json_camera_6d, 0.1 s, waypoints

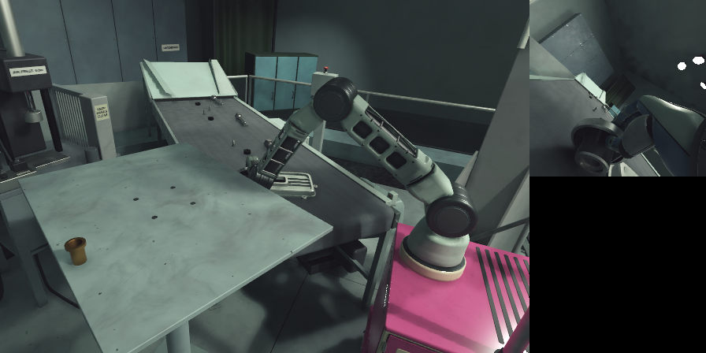R -70 -34 1403, -18 31 93, -11 -95 30, 8, tips 13 29 103, 19 50 104, 5 50 103, -8 36 48, -18 35 44. Camera 1304, 6 -89 -45
{"arm": {"position": [-0.070, -0.034, 1.403], "rotation": [-0.979, 0.046, -0.201, -0.106, -0.949, 0.297], "gripper": 0.008, "thumb": [0.013, 0.029, 0.103], "index": [0.019, 0.050, 0.104], "middle": [0.005, 0.050, 0.103], "ring": [-0.008, 0.036, 0.048], "little": [-0.018, 0.035, 0.044]}}

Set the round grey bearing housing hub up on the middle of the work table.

{"arm": {"position": [-0.074, -0.042, 1.410], "rotation": [-0.979, 0.053, -0.198, -0.132, -0.901, 0.413], "gripper": 0.000, "thumb": [0.016, 0.049, 0.095], "index": [0.018, 0.041, 0.101], "middle": [0.005, 0.043, 0.100], "ring": [-0.008, 0.036, 0.048], "little": [-0.018, 0.035, 0.043]}}
